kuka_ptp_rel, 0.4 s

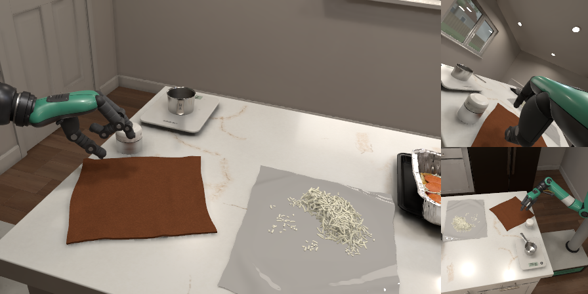R joints 37 -12 127 64 -79 -59, 511 -45 86, 49 29 -82, 71 41 57, 34, tips 21 20 153, 22 95 156, 9 55 93. Camera 904 -684 544, -21 82 -53, 96 29 7

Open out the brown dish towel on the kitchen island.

PTP_REL {A1 -8.12, A2 16.53, A3 -8.69, A4 -16.43, A5 -6.45, A6 12.69}
GRIP(38.7)
SET_thumb({thumb_x 0.9, thumb_y 1.4, thumb_z 0.3})
SET_index({index_x -0.7, index_y -1.0, index_z 0.5})
